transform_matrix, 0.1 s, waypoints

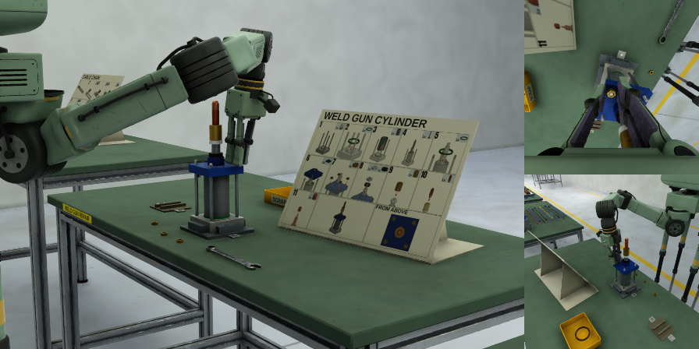R 698 29 173, -11 10 -99, -96 -26 8, 19. Base. Camera -193 -1353 408, 56 81 -17, 82 -57 0
matrix: 0.254 -0.961 -0.106 0.698 -0.959 -0.265 0.103 0.029 -0.127 0.075 -0.989 0.173; gripper: 0.019
base: 0.000 0.000 0.000

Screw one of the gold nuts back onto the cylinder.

matrix: 0.288 -0.952 -0.104 0.699 -0.948 -0.298 0.107 0.029 -0.133 0.068 -0.989 0.173
